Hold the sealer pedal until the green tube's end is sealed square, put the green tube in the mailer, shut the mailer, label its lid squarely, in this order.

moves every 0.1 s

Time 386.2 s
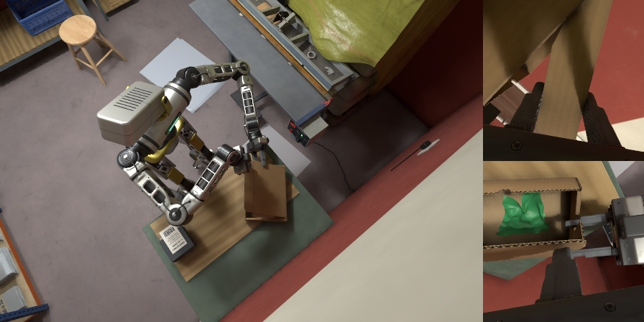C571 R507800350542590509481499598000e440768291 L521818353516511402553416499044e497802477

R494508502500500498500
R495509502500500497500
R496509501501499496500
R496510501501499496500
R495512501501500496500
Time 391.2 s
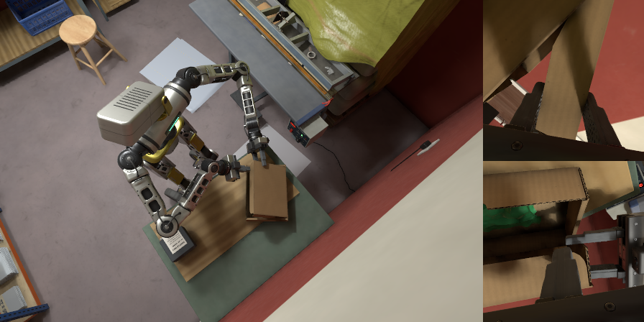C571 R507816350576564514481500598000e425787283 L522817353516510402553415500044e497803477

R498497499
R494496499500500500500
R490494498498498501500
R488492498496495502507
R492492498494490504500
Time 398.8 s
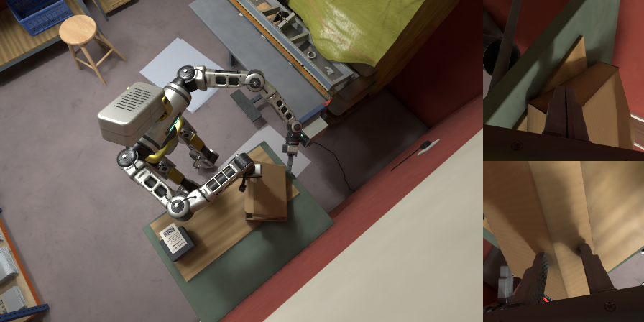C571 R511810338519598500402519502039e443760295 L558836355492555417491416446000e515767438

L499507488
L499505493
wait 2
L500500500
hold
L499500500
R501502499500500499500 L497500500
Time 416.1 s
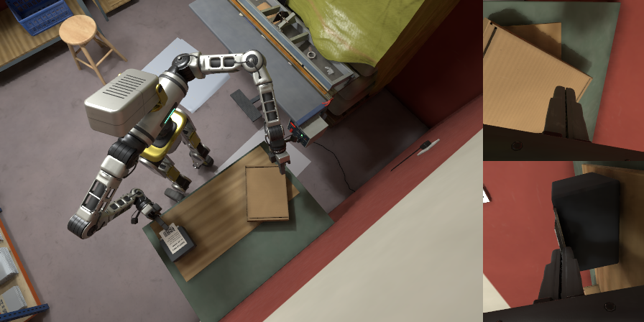C571 R415827283573504432497600502000e351769283 L545804342522582447531443424000e512731434

R500500500500500500490
hold
hold
R500500501
R499499502
R498498503
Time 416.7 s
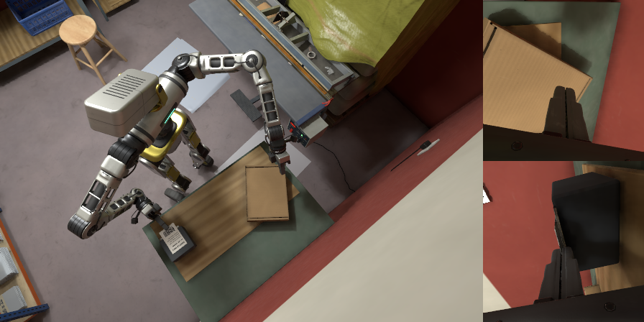C571 R415826283573503432498600502000e351769283 L545804342522582447531443424000e512731434

R497498504
R496497505
R497497504
R497497504
R498497504
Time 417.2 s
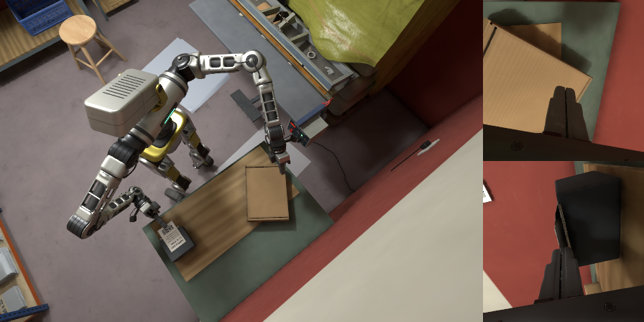C571 R413825286573504432497600502000e350768283 L545804342522582447531443424000e512731434

R498497504
R498497504
R498497503
R498496503
R498496503
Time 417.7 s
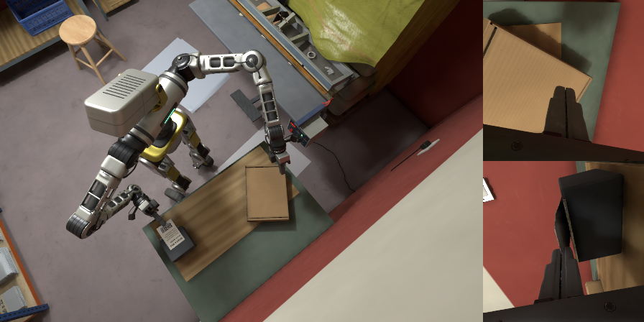C571 R412823287573504432497600502000e350767283 L545804342522582447531443424000e512731434

R498497503
hold
hold
hold
R501494500
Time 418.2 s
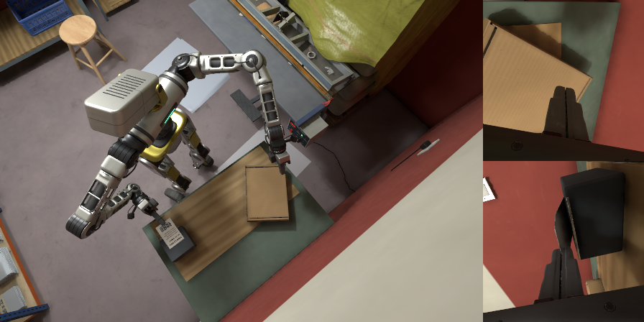C571 R412822288573504432497600502000e350767283 L545804342522582447531443424000e512731434

R501488500
R503485500
R505484500
R508485500
R511486500
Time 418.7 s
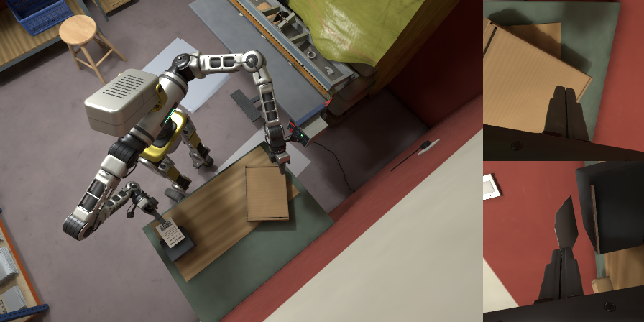C571 R414814288573504432497600502000e351762281 L545804342522582447531443424000e512731434

R513488501
R513490501
R509494501
hold
hold
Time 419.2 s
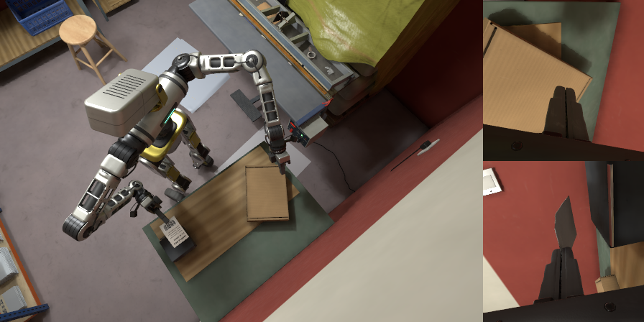C571 R419811289573504432497600502000e351761280 L545804342522582447531443424000e512731434

hold
R507500503500498500500
R515500505500495500500
R523500506500492500500
R530500507500490501500
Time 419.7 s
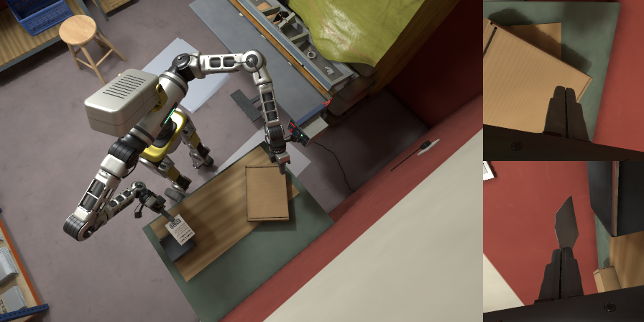C571 R426811291578504438497600502000e352761280 L545804342522582447531443424000e512731434

R535500511501488501500
R538500514501487501500
R539500515501486501500
R540501515500485501500
R539501516500485501500
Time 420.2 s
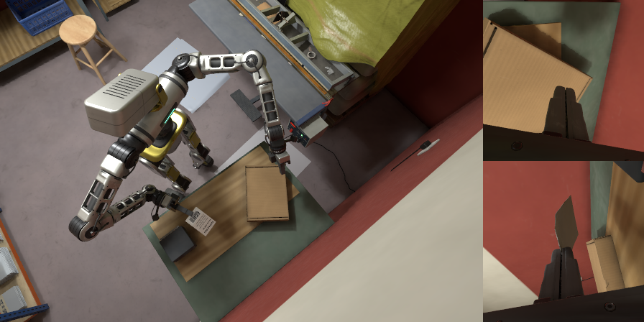C571 R447811298591505459495600502000e354766280 L545804342522582447531443424000e512731434

R537501517501485502500
R536500519501485502500
R536500521501484501500
R537500521501484501500e514513499
R536501519501485502500
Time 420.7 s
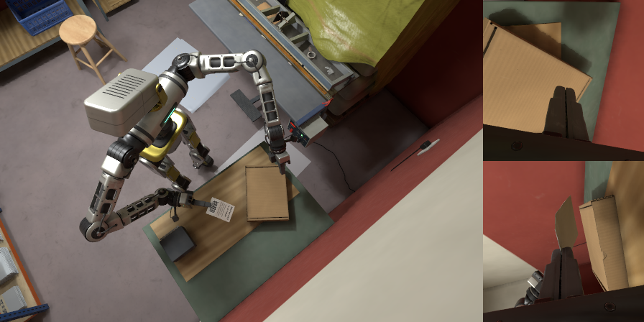C571 R467811308599508486492600501000e359773280 L545804342522582447530443424000e512731434

R535502519500486501500
R534503518500488501500
R534503516500490501500
R535504515501492501500
R537505514501493501500
